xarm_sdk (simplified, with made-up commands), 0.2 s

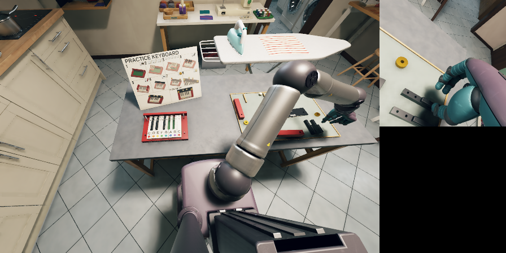R 316 -623 92, -1 -3 -100, -2 -100 3, 23, tips 15 28 125, 24 66 126, 6 66 125, -10 40 66, -22 39 60. Base. Head -4 60. Camera 8 146 667, 50 -4 -87, -8 -100 0
arm.set_servo_cartesian([315.5, -623.1, 91.8, 178.4, 0.5, -1.3])
arm.set_gripper_position(201)
arm.move_thumb(14.7, 28.2, 124.6)
arm.move_index(23.7, 65.8, 125.5)
arm.move_middle(6.4, 66.1, 125.3)
arm.move_ring(-9.8, 40.0, 66.1)
arm.move_little(-21.7, 39.3, 59.9)
base.move(0.0, 0.0, 0.0)
head.move(-4.4, 60.0)

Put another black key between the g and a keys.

arm.set_servo_cartesian([310.7, -623.7, 71.8, 177.4, 0.1, -1.3])
arm.set_gripper_position(205)
arm.move_thumb(14.8, 28.1, 124.6)
arm.move_ring(-9.9, 40.2, 65.9)
arm.move_little(-21.6, 39.3, 60.0)
